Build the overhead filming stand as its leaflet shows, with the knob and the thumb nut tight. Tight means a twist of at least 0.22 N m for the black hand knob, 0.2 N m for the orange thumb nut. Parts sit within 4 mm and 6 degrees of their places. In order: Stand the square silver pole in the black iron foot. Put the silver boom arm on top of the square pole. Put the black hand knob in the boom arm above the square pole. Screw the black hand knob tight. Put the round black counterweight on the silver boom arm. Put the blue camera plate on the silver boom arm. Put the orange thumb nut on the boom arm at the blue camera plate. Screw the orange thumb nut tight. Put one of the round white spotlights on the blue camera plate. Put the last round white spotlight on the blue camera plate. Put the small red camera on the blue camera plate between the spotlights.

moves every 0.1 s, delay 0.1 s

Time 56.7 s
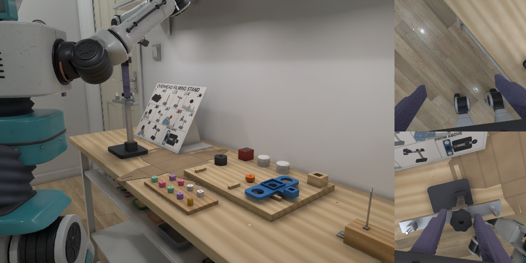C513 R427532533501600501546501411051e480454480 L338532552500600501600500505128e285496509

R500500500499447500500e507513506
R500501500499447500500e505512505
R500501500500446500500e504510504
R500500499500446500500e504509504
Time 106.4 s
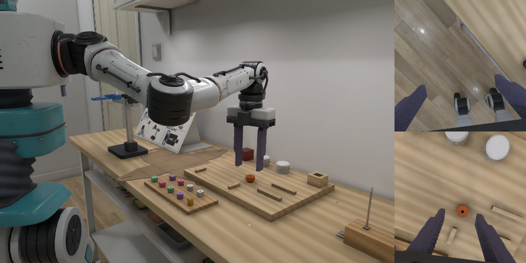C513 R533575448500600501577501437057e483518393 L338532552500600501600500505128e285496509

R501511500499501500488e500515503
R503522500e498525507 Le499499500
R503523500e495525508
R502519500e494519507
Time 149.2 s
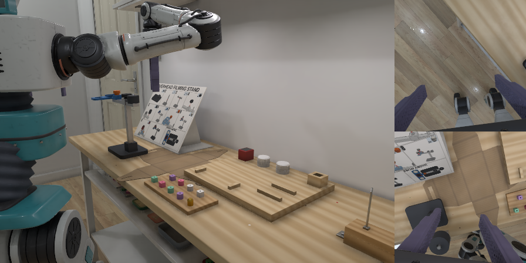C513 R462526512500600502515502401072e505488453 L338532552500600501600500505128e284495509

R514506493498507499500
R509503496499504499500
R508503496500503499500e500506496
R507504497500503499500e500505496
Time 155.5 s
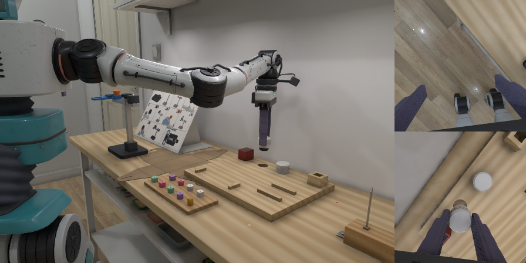C513 R550565483500600500461500408040e503515427 L338532552500600501600500505128e285496509

R458483517500492500500
R451478521500485500500
R448475523500478501500e501496504
R446474525500474502500e504491510
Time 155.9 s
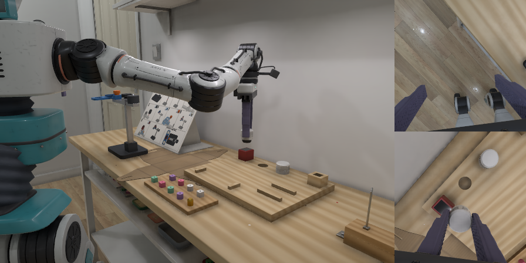C513 R532558491502600501477501403040e502516427 L338532552500600501600500505128e285496509

R445474526499471501500e506487515
R447475528499470501500e507482520
R448474529499471501500e507477525
R448474530500471501500e506475530
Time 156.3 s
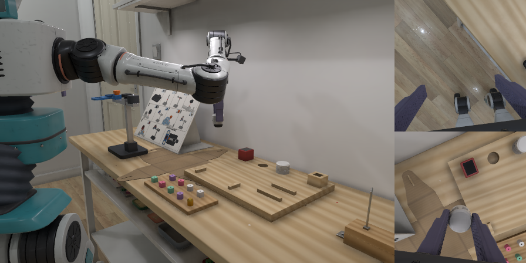C513 R508546502502600500521500402040e505508436 L338532552500600501600500505128e285496509

R448474530500470501500
R450475528500470501500
R451474527500470501500
R451474528500470501500
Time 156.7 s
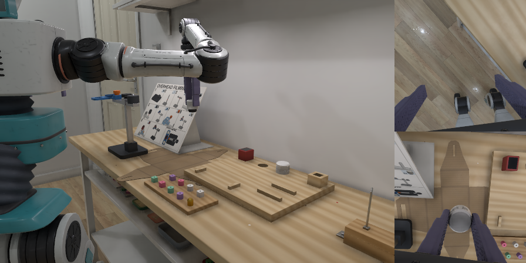C513 R486535514502600500561499421040e505495451 L338532552500600501600500505128e285496509

R450476528500471501500e490460537
R448479526500471501500e486458535
R447480525500470500500e481457534
R446481527500470500500
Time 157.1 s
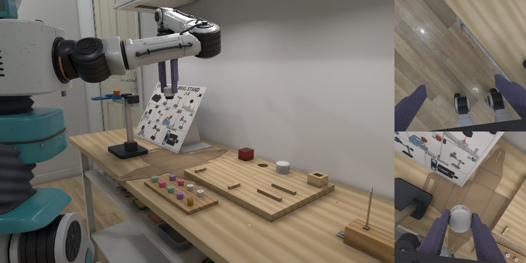C513 R463525526502600500590498456040e499477467 L338532552500600501600500505128e285496509

R445480529501471501500e469459535
R444480529501472501500
R445483527501475500500
R447488525501481501500
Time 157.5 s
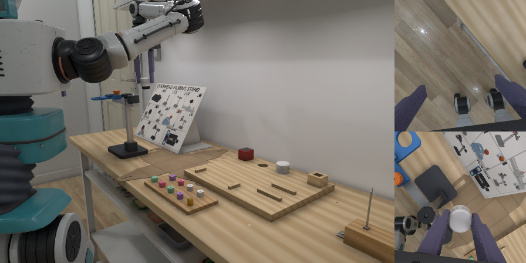C513 R439516537502600500600498498040e483461483 L338532552500600501600500505128e285496509

R453492521501488501500
R463495516501494501500
R476498510
R490499504500499501500
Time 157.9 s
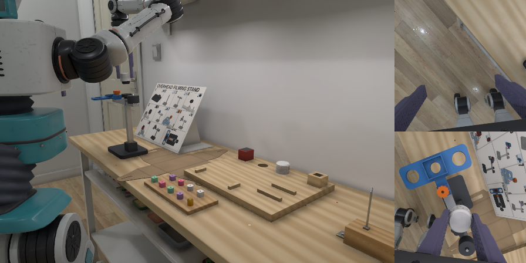C513 R419514545502600501599498514040e471456492 L337532552500600501600500505128e285496509

hold
R500500501
hold
B500500505
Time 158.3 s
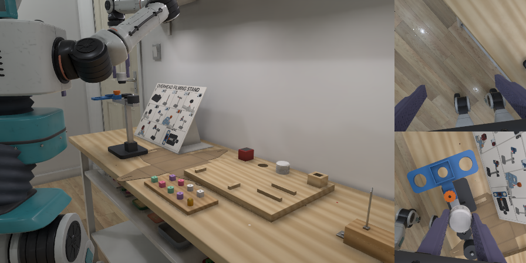C513 R419514545501600501599499515040e470456492 L338532552500600501600500505128e285496509

B500500518
B500500536
R498499500 L498500500 B500500550
B500500556
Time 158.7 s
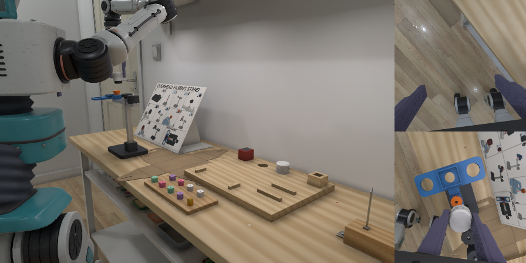C513 R409514549501600501597499522040e463456502 L328532549499600501599500513128e277496500

B500500553
B500500542
R501500500501500500500 B500500525
L501500500
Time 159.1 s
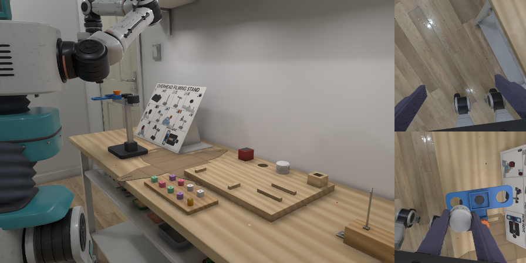C513 R390513554501600501593498536040e452455514 L310532542500600501596500527128e268496487

R502500500 L502500500
hold
hold
hold
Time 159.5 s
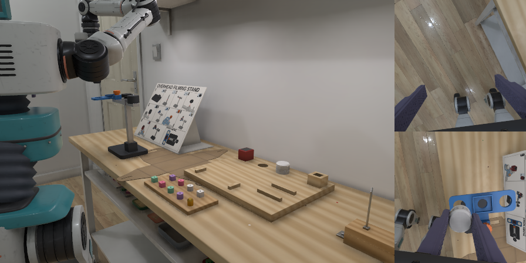C513 R391514554501600502593498537040e453455513 L310532541499600501596500527128e268496488

R499511500
R498523500
R498528501
R499526502
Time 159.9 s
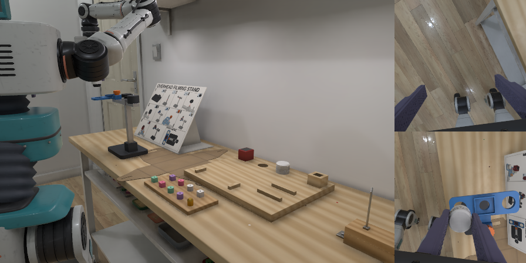C513 R390520554501600502593498537040e453458515 L310532541499600501596500527128e268496488

R499516501
R500505500
hold
hold
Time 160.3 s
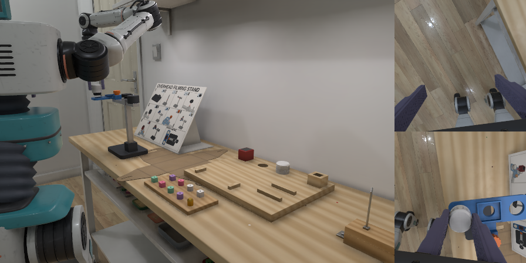C513 R390526554501600502593498537040e454459515 L310532541499600501596500527128e268496488

R501502498
R502504497
R502506497
R501506498499501500500
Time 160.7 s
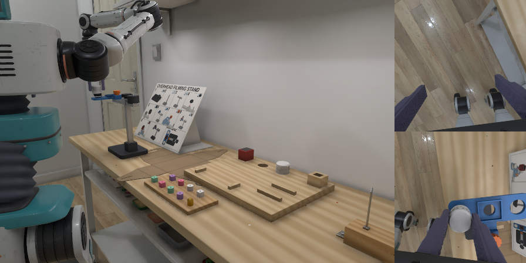C513 R390527553501600502593498537040e455460515 L310532541499600501596500527128e268496488

R500507500
R500507501
R500506500
R500505499
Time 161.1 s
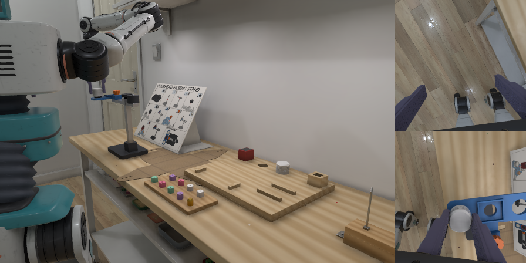C513 R390531553501600501593498536040e455461516 L310532541499600501596500527128e268496488

R500503500
R500501500
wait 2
R500501500500500500518
hold
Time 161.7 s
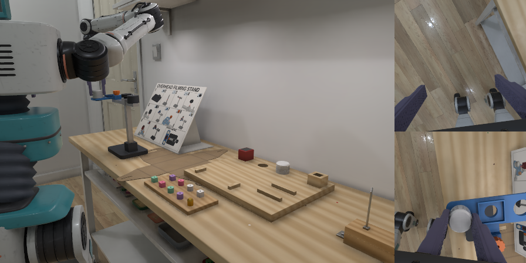C513 R390532553501600502593498536040e455461516 L310532541499600501596500527128e268496488

hold
hold
hold
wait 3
R507483495e508498495
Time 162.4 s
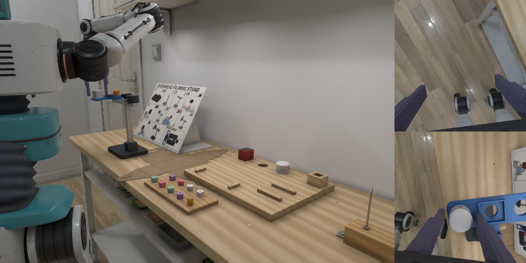C513 R390532553501600501593498536058e455461516 L310532541499600501596500527128e268496488

R517467490500503500514e516495487
R534469481500510500500
R548481475500517500500
R555491474499524500500
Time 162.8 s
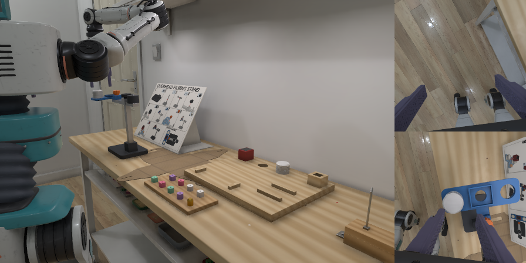C513 R401521547501600502597499526069e468460506 L310532541500600501596500527128e268496488

R557498474499529500500
R557503473499531500500e543532468
R553505472499529499500e537539470
R538504479499521499500e524530478
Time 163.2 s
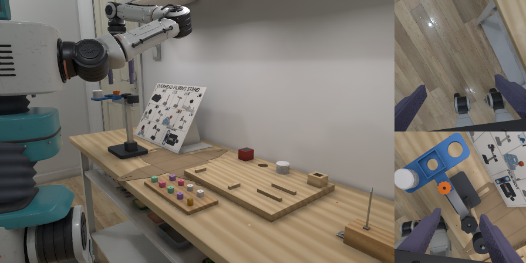C513 R429520534500600502598500478072e487474492 L310532541499600501596500527128e268496488

R522503488499513499500
R515503492499509499500
R514503492499508499500
R515503492499508499500
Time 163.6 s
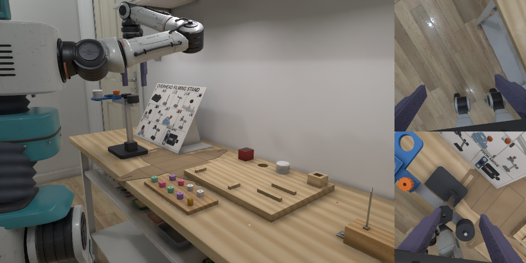C513 R436521530500600501593500463072e492482487 L310532541500600501596500527128e268496488

R515502492499508500500
R514502492500508500500e506512490
R513502493500508499500e505506489
R511501494500506499500e504502490
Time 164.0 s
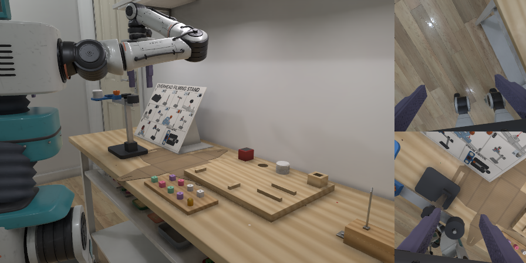C513 R444522526501600501587500451072e495487483 L310532541499600501596500527128e268496488

R509501496500505500500e504501490
R508502496500505500500e503500491
R508502496500505500500e503500491
R508501496500504500500e503500490
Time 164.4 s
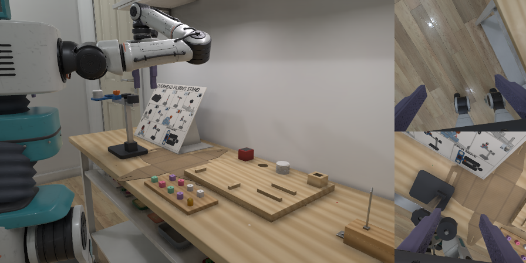C513 R447523525501600501583500445072e497488478 L310532541499600501596500527128e268496488

R508502496500504500500e503498489
R509502495500505499500e503497488
R509502495500505500500e502494487
R508502495499504500500e502489483
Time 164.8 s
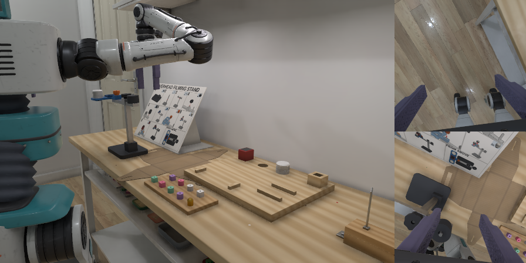C513 R451524523501600501579500439072e498487473 L310532541499600501596500527128e268496488

R508501496500505500500e501484481
R508501496500505500500e500486482
R508501496500504500500
R516504492500509500500
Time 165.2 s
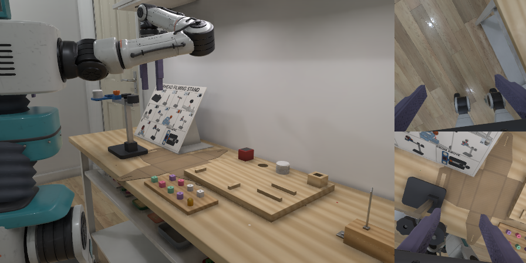C513 R454524521501600500575500433072e498481465 L310532541499600501596500527128e268496488

R535507482500520500500
R550510473500528500500
R554513471501530500500
R554514472501530500500
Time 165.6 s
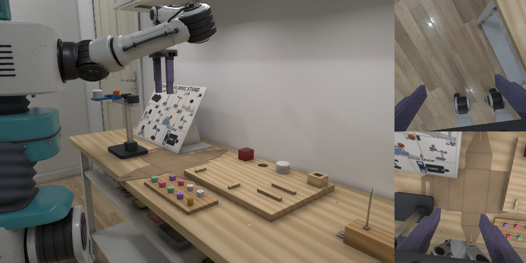C513 R471528513500600500549500413072e495472440 L310532541500600501596500527128e268496488

R553512472500531500500e489502460
R552512472500530499500e491506469
R552514473500527499500
R552516474499522499500
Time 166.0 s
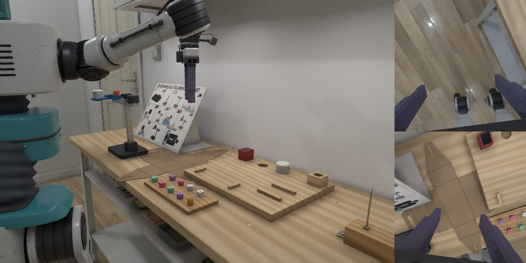C513 R498535499500600501500501400072e490474424 L310532541499600501596500527128e268496488

R552519474499514499500
R553522473500507499500
R555523472
R555524472
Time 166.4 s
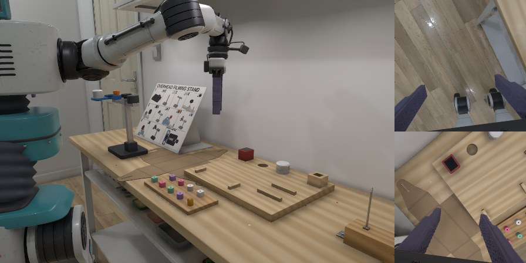C513 R522545487499600501485501401072e489477419 L310532541500600501596500527128e268496488

R554525473
R554526475
R552526476
R549526479
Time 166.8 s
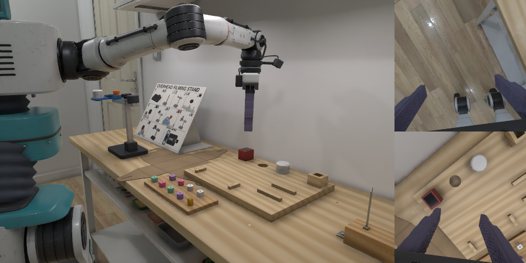C513 R546557475499600501485501401072e492483422 L310532541500600501596500527128e268496488

R545529483
R537530487
R524528493
R513521497
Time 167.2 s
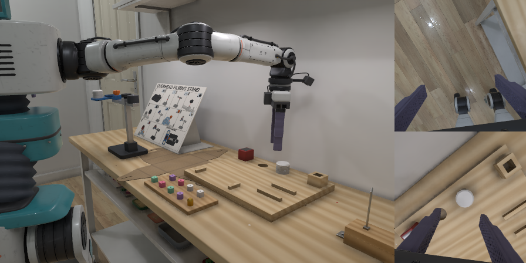C513 R561570468499600501485501401072e497492431 L310532541499600501596500527128e268496488

R506510501
R502502502
hold
hold
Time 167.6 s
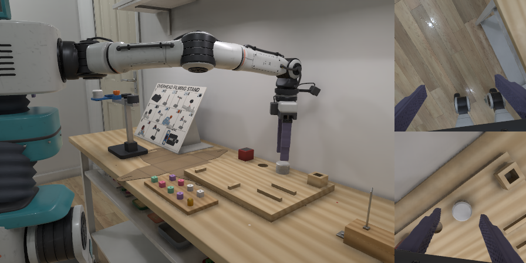C513 R563573468500600501486501401072e497493432 L310532541499600501596500527128e268496488

R502512498500500499488
R503524497
R501526498
R499521498
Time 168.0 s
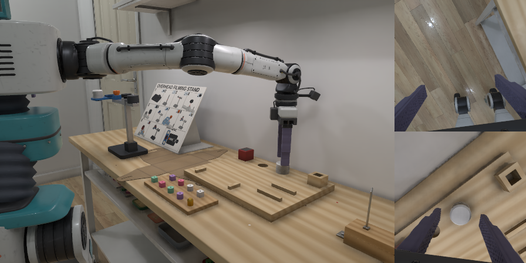C513 R564579467501600501486501401072e497497433 L310532541499600501596500527128e268496488

R500511499
R500503499
R500500500
hold
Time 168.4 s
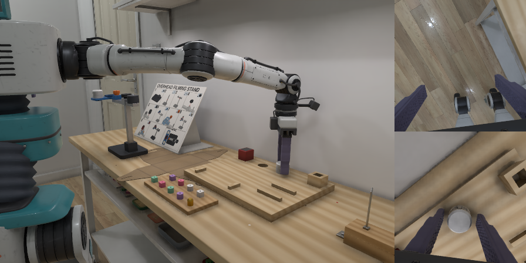C513 R563584466501600501486501401060e497499433 L310532541499600501596500527128e268496488

hold
hold
R500500500500500500460
R500500500499500500460
R500500500500500500460
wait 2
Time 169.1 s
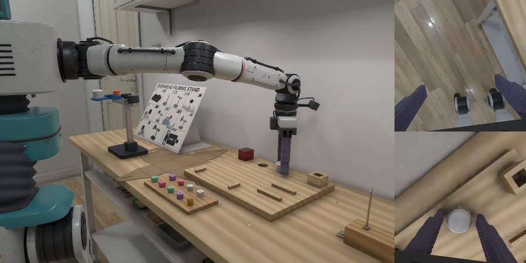C513 R563584466501600501486501401052e497499433 L310532541499600501596500527128e268496488

hold
R500500500499500500460
R500500500500500500490
R500490499500500500490
